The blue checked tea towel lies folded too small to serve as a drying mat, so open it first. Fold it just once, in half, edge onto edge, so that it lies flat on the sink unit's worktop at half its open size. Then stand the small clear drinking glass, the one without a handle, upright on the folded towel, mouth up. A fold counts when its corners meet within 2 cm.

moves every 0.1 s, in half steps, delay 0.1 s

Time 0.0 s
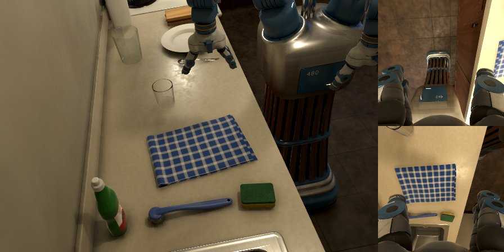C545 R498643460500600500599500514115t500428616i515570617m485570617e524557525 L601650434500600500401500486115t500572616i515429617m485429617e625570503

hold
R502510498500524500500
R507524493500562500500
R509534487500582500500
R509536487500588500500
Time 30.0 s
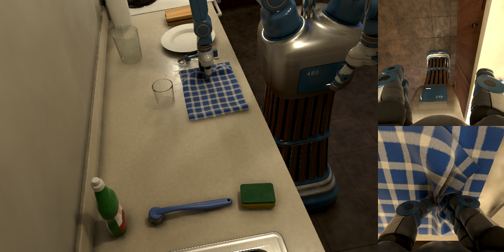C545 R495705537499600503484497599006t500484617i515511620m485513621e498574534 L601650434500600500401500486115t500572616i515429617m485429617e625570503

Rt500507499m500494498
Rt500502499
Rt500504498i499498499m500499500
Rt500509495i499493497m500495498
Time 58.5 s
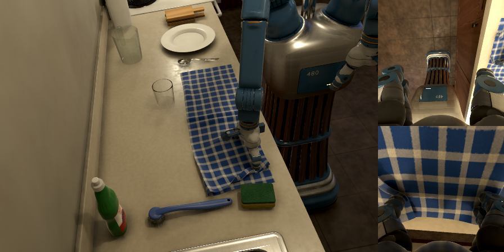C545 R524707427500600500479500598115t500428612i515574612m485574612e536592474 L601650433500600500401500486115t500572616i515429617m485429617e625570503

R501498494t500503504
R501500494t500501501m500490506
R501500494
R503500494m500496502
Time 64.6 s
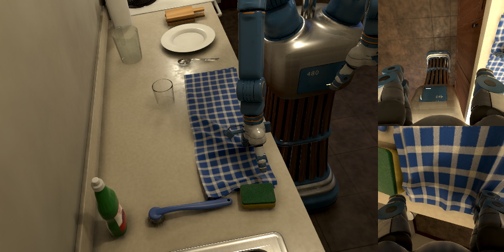C545 R528701416504596474487527595115t500428616i516571617m485571617e533587478 L601650433500600500401500486115t500572616i515429617m485429617e625570503

R505500442
R505500442
R505498442i499499500
R505498442
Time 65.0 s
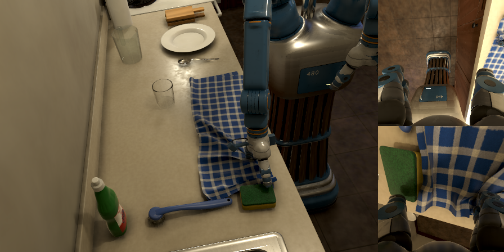C545 R529701403504596474487527595115t500428616i516571617m485571617e537594473 L601650433500600500401500486115t500572616i515429617m485429617e625570503

R503500444
R503500444
R503500442
R503500442
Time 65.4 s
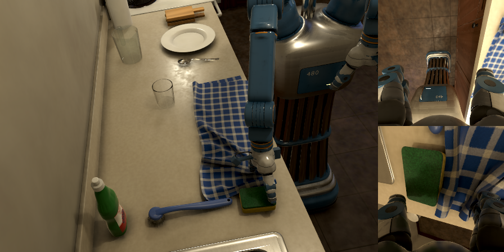C545 R530701390504596474487527595115t500428616i515570617m485571617e540603468 L601650433500600500401500486115t500572616i515429617m485429617e625570503

R500486460i501500501
R495464491
R485450515
R471452527500500502500i500499500
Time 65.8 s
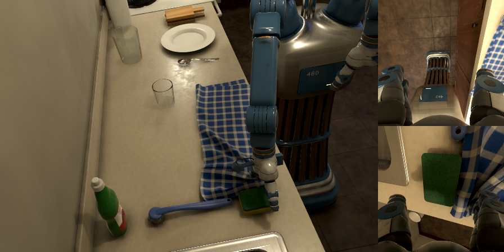C545 R530696384504596473487527595115t500428616i515571617m485571617e541610466 L601650433500600500401500486115t500572616i515429617m485429617e625570503

R457464534504500502500
R444472539508500501500e464470521
R434478544508500501500
R429480546508500501500
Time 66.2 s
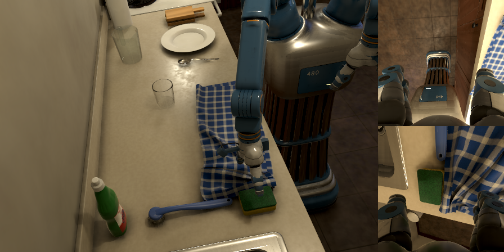C545 R519688392503597477487524596115t500428616i515570618m485571617e536600470 L601650433500600500401500486115t500572616i515429617m485429617e625570502

R427480547508500501500
R427480547508500501500
R425482547510500501500
R425484549510500501500
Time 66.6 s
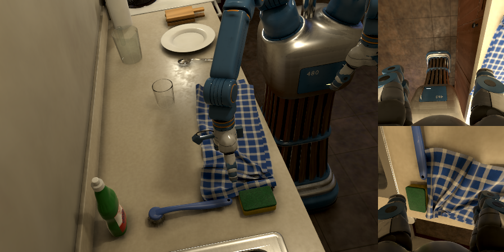C545 R503684402502598482486518597115t500428616i515570617m485571617e528596475 L601650433500600500401500486115t500572616i515429617m485429617e625570502

R442486537506500501500
R474492518
hold
hold
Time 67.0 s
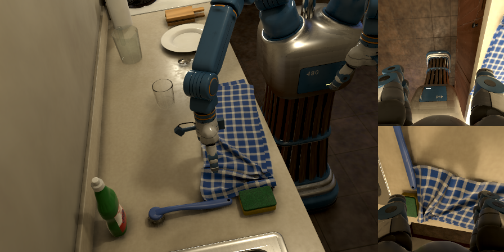C545 R493682409502599486486514598115t500428616i515570617m485571617e523594478 L601650434500600500401500486115t500572616i515429617m485429617e625570502

hold
R510500541504502500500
R518498582506504501500
R523496597506504501500
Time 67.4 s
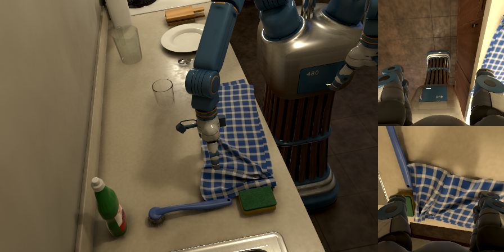C545 R495682414502599488487512598115t500428616i515570617m485571617e523591480 L601650433500600500401500486115t500572616i515429617m485429617e625570502

R523498597508504501500
R523500595508504501500
R521500594508502501500
R521498594508502501500e502458544
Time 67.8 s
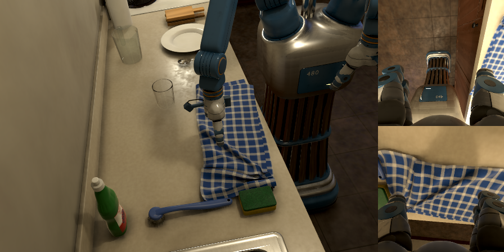C545 R500682436501600493490507599115t500428616i515570617m485571617e525577490 L601650433500600500401500486115t500572616i515429617m485429617e625570502

R523498595508504501500e502462544
R521502594508504501500
R519504592508504501500
R516508590506504501500
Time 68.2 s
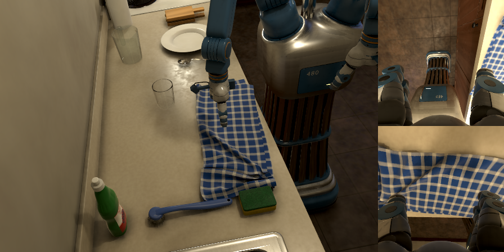C545 R505682457500600498493502600115t500428616i515570617m485571617e526568499 L601650434500600500401500486115t500572616i515429617m485429617e625570502

R512512589504504498500
R510514589504504498500
R508516587502504500500
R508518585502504500500
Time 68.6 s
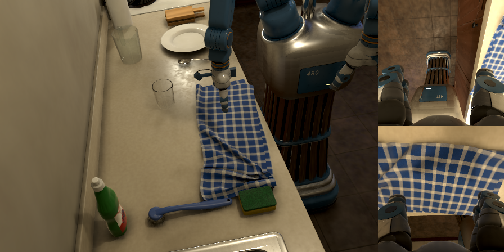C545 R508685476500600501496499600115t500428616i515570617m485571617e526563507 L601650434500600500401500486115t500572616i515429617m485429617e625570502

R509516579502504500500
R505510549
R502502516
hold
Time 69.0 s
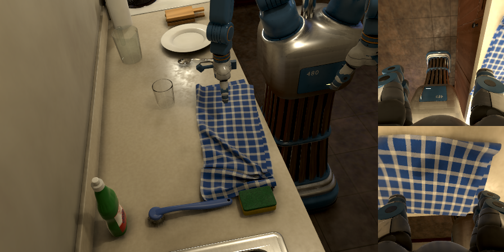C545 R509688490500600501498499600115t500428616i515570617m485571617e525561512 L601650434500600500401500486115t500572616i515429617m485429617e625570502

hold
R498530500500502500500
R498560500
R500568500
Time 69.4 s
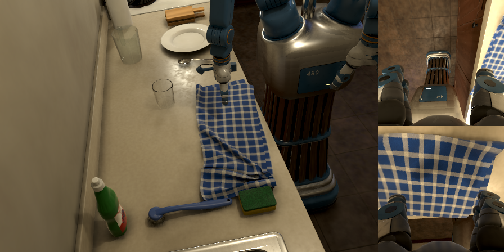C545 R509693490500600501499499600115t500428616i515570617m485571617e524563509 L602650434500600500401500486115t500572616i515429617m485429617e625570503

R500560500
R500548502
R500536502
R498520504500498500500
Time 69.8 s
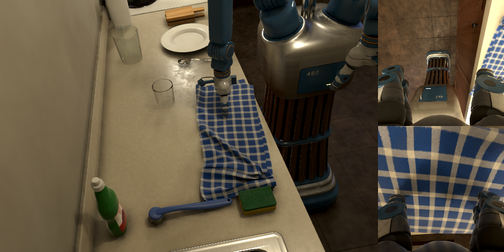C545 R509705490500600501499499600115t500428616i515570617m485571617e518574499 L601650434500600500401500486115t500572616i515429617m485429617e625570503

R492506503
R485500507500496500500
R479500510500494500500
R473500512500494500500
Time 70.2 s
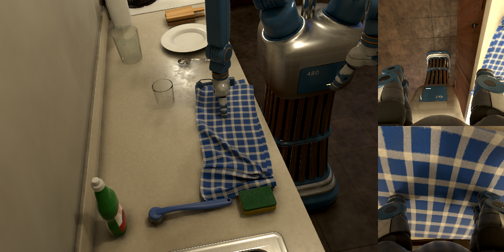C545 R507707491500600501496499600115t500428615i515570617m485571617e516576498 L602650433500600500401500486115t500572616i515429617m485429617e625570503

R471500511500492500500
R471500513500492500500
R471500513500492500500
R481500508
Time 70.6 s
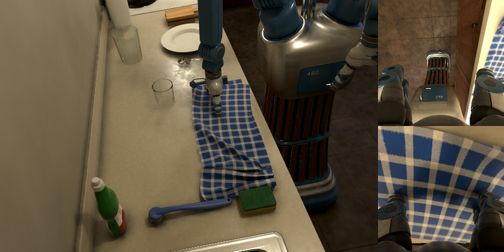C545 R500707494500600501490499600115t500428615i515570617m485571617e511576502 L601650433500600500401500486115t500572616i515429617m485429617e625570502

R494496503
R504480502
R507464507
R513456513499500494500e508464547
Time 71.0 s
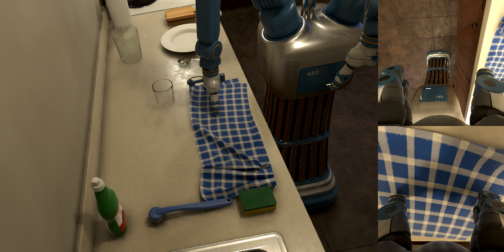C545 R499704494500600501489499599115t500428615i515570617m485571617e511575505 L601650433500600500401500486115t500572616i515429617m485429617e625570503

R522456522497500486500e494466568
R531456535496500478500e488468583
R536458540494500473500e490474581
R524474524496500482500
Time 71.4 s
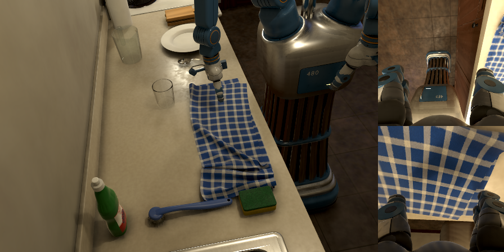C545 R505694500512599499489503599115t500428616i515570617m485571617e511567519 L601650434500600500401500486115t500572616i515429617m485429617e625570503

R509490507
hold
hold
R535506495499500488500
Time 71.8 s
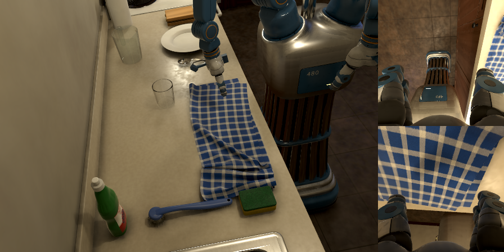C545 R507692502518598497489505599115t500428616i515570617m485571617e511565525 L601650433500600500401500486115t500572616i515429617m485429617e625570502

R569512488498500478500
R580514485498500476500
R578514483498500476500
R572516487498500476500
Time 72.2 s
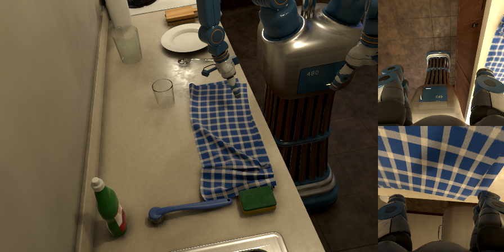C545 R521694499532595497490507599115t500428616i515570617m485571617e508568523 L601650433500600500401500486115t500572616i515429617m485429617e625570503

R563520492498500478500
R549524495499500486500
R532528497
R520528500
